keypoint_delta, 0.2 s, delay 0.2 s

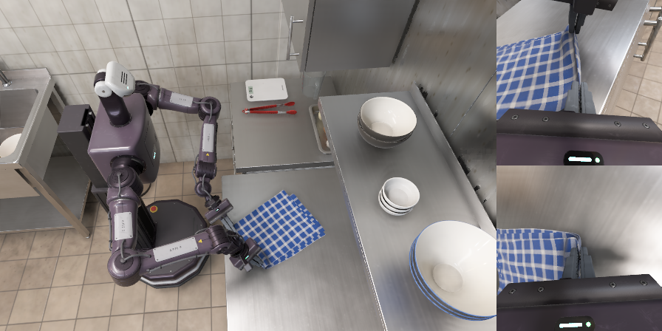R 21 1290 478, 51 86 -2, -71 41 -58, 4. L -83 1292 614, 57 55 -62, -82 30 -48, 2. Camera 2172, -1 81 59, 100 2 0

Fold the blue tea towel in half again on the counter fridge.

R500500500504498503497502497 L499500501488506493513497507
